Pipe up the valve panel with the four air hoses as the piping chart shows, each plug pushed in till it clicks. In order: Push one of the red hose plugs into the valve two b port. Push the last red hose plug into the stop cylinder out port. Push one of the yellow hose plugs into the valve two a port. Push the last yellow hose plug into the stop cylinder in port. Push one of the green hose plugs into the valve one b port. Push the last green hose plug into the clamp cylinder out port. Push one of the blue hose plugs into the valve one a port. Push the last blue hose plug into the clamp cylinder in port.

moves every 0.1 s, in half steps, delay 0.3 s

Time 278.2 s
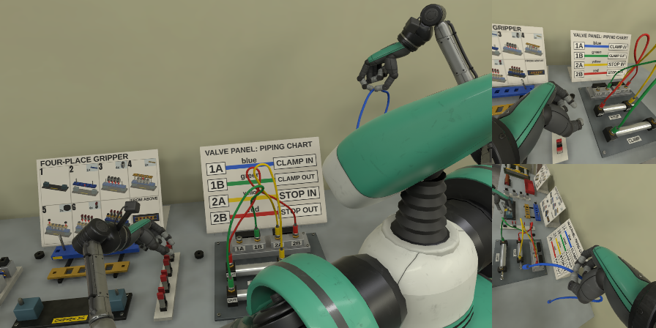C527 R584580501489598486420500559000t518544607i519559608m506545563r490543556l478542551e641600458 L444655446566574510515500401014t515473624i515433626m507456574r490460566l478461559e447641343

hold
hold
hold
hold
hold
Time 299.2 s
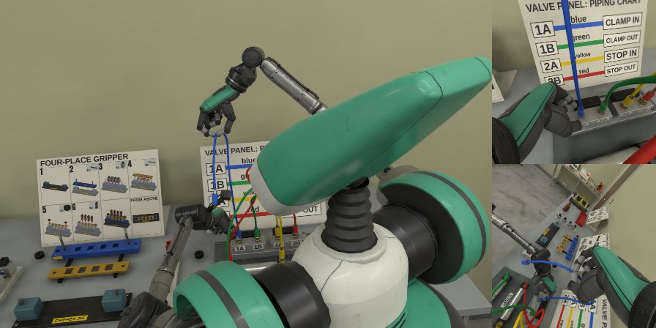C527 R478598482500600496400500497000t519544607i520559608m506545563r490543556l478542551e564600464 L481680490554584506515498401014t515474624i515433626m506457573r490460566l478461558e446648379

R517498456504494501500 L458458444504504486500
R525498452506490502500 L459462430503504485500
R532496447509486501500 L462464420503506485500
R541498445509482501500 L468464414503508488500
R547500447511478502500 L477462411502510489500
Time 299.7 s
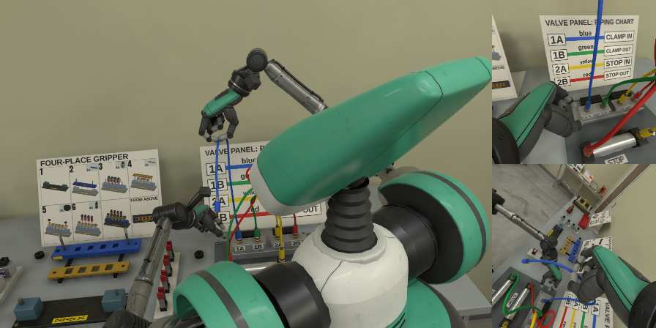C527 R481598474500600499400500493000t519544607i520559608m506545563r490543556l478542551e567602465 L473670480561579508514499401014t515474624i515433626m506457574r490460566l479461560e439649371

R554504454512474503500 L490460410500512493500
R558510462514470504500 L500460409501512496500e470488428
R560514470516466505500 L511460409501508496500
R560518474517466506500 L521462409500502493500
R557522478516466508500 L531468413499496490500
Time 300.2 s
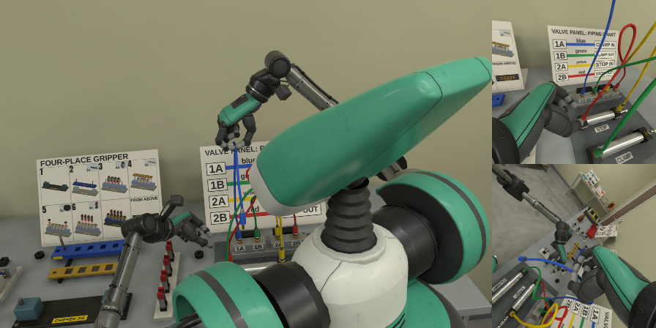C527 R492598461496599510403499475000t519544607i520559608m506545563r490543556l478542551e576606466 L467660457567574505507500400014t515474624i515433626m506457574r490460566l479461560e430650351

R554524480516466508500e563526491 L539472423500490486500
R549530484515466510500 L549482436501484484500
R544536488514466512500 L558492452501482484500
R539540492514468512500 L564498468500484488500
R532544495514470512500 L566504483500488493500
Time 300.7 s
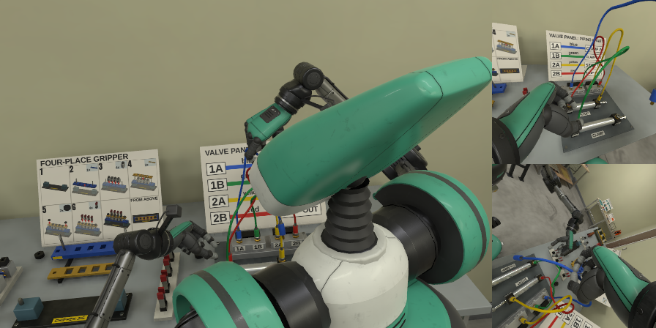C527 R506604455484596523415499447000t519544607i520559608m506545563r490543556l478542551e591613465 L474651435573568509511501401014t515474624i515433626m506457574r490460566l479461560e425647330

R528550497513470513500 L568510502498490499500
R524552499512470515500 L569514514498494503500
R521556501511472517500 L570518522498496506500
R517556504512472518500 L569522526498498506500
R512556503511474517500 L568524528497498508500
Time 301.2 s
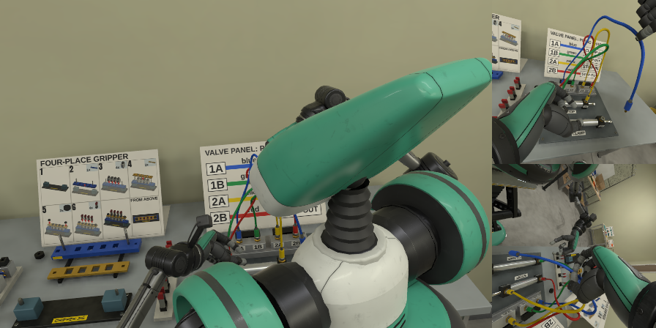C527 R515617453463589528436498423000t519544607i520559608m506545563r490543556l478542551e611624456 L492653431575564518524500403014t515474624i515433626m506457574r490460566l479461560e428652326

R511552502510476514500 L567524529497496508500
R508544503508480513500 L563522527499496509500
R508536503508482513500e529504474 L556520524500498507500
R508530503506486509500 L545518520498498506500
R506524502506490506500 L532514514
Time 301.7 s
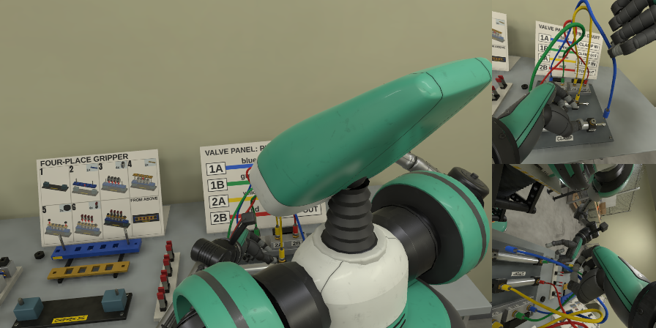C527 R518629454446580526454498411000t519544607i520559608m506545563r490543556l478542551e622628448 L508658437571568519526499403014t515474624i515433626m506457574r490460566l479461560e436661338

R502516501504494505500 L521508509
R500510500 L511504505
R500504500500498500500 L504502501501500503500
hold
L500498500500500500500
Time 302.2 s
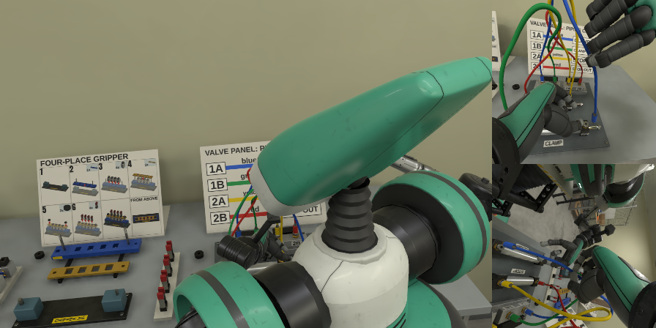C527 R519636454438575525463500407000t519544607i520559608m506545563r490543556l478542551e627629443 L518662442568571519527500404014t515474624i515433626m506457574r490460566l479461560e444665347

hold
L500500500
hold
hold
hold
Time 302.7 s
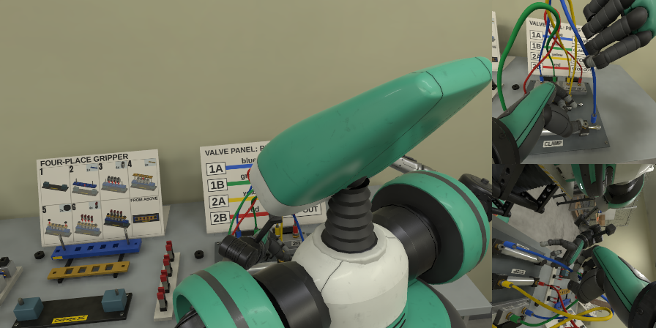C527 R519636454438575524464500407000t519544607i520559608m506545563r490543556l478542551e627630443 L518662442567572519527500404014t515474624i515433626m506457574r490460566l479461560e445666348

hold
hold
hold
hold
hold
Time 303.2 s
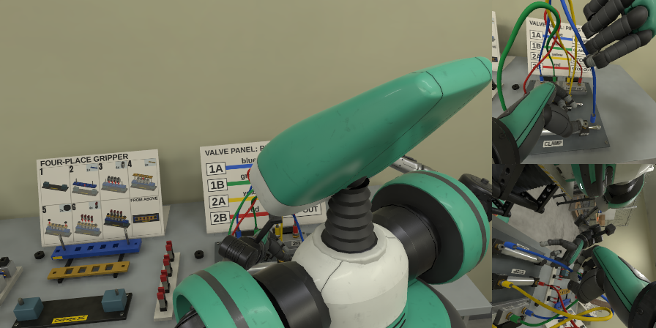C527 R519636454438575524463500407000t519544607i520559608m506545563r490543556l478542551e627630443 L518662442567572519527500404014t515474624i515433626m506457574r490460566l479461560e445666348

hold
hold
hold
L504502501498500499500t500499500i500501499
L508506503495500497500
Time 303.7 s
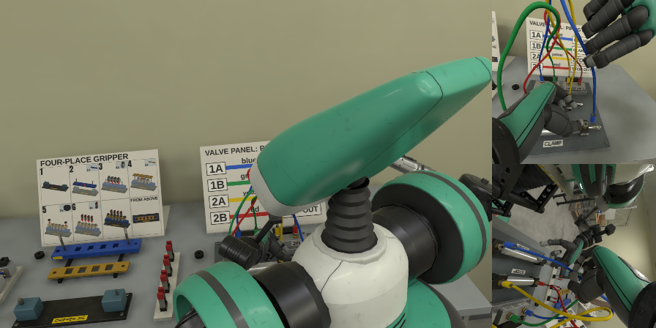C527 R519636454438575524463500407000t519544607i520559608m506545563r490543556l478542551e627630443 L518662442567572519527500404014t515474624i515433626m506457574r490460566l479461560e445666348

L516514508489502495500t500499500
L524522511484504492500
L530526512482504491500
L533528512482502491500
L532528509487502494500
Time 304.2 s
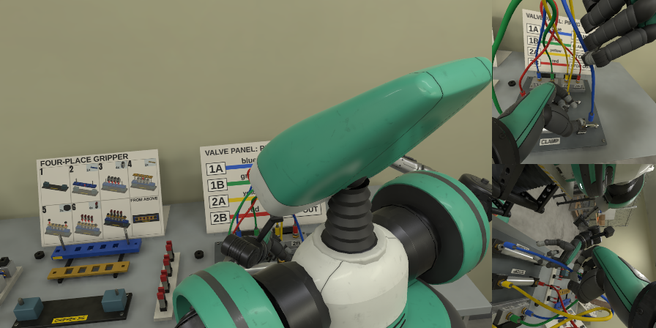C527 R519636454438575524463500407000t519544607i520559608m506545563r490543556l478542551e627630443 L521665443570570513525492404013t515473624i515434625m506457574r490460566l479461560e447666351

L530526505493502496500
L525522502
L522518500
L514512500
L509508501
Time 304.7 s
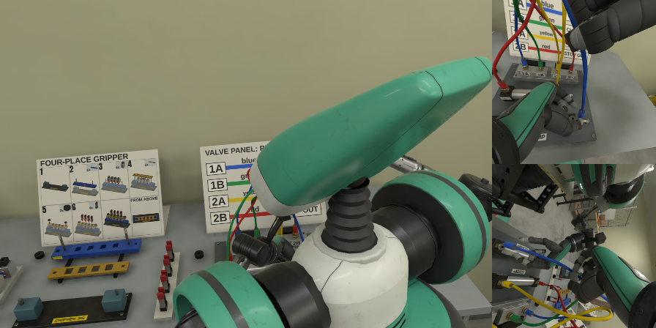C527 R519636454438575524463500407000t519544607i520559608m506545563r490543556l478542551e627630443 L529672445574567504523481404013t515473624i515434625m506457574r490460566l479461560e452669354

hold
hold
hold
L499500502
Lt500497500i500501500
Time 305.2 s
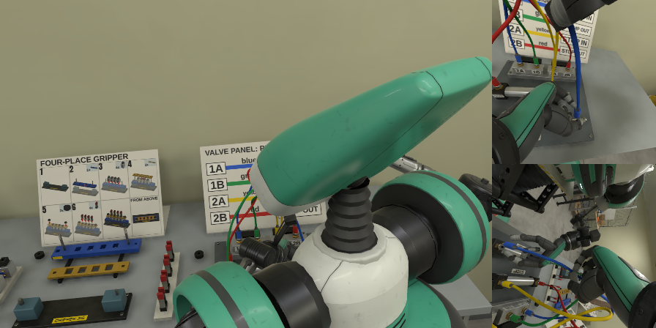C527 R519636454438575524463500407000t519544607i520559608m506545563r490543556l478542551e627630443 L532674445574567505523481404013t515473624i515434625m506457574r490460566l479461560e454669354

Lt500495500i500503500
hold
Lt500496500i500503500
Lt500496500i500503500
Lt500496500i500504500
Lt500496500i500504500
